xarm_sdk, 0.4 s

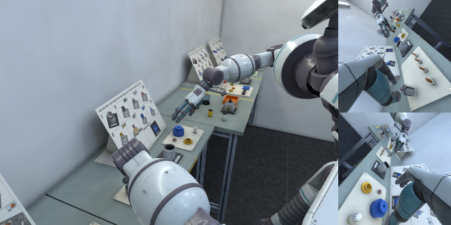R 508 -378 118, 43 -7 -90, 51 85 17, 119, tips 21 -14 152, 30 130 154, 6 130 154. L 700 72 100, 42 -22 -88, 22 97 -13, 11, tips 21 -34 153, 23 -78 155, 8 -54 93. Camera 529 755 684, 5 -90 -44, -100 -6 2
right.set_servo_cartesian([508.0, -378.1, 118.4, 169.1, 23.2, 144.8])
right.set_gripper_position(850)
right.move_thumb(21.4, -13.6, 151.9)
right.move_index(29.9, 129.7, 153.6)
right.move_middle(5.8, 130.3, 154.5)
left.set_servo_cartesian([699.9, 72.0, 100.2, -171.5, 26.9, 171.0])
left.set_gripper_position(80)
left.move_thumb(21.3, -34.5, 153.3)
left.move_index(23.3, -78.2, 154.7)
left.move_middle(8.5, -54.1, 93.0)

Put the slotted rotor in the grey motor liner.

right.set_servo_cartesian([507.9, -378.2, 118.7, 169.1, 23.2, 144.8])
right.move_thumb(21.2, -13.5, 151.9)
right.move_index(30.0, 129.5, 153.6)
right.move_middle(5.7, 130.2, 154.5)
left.set_servo_cartesian([699.6, 71.9, 100.7, -171.7, 27.0, 171.0])
left.set_gripper_position(18)
left.move_thumb(22.3, -42.5, 151.4)
left.move_index(25.0, -69.3, 152.7)
left.move_middle(8.5, -54.3, 90.3)
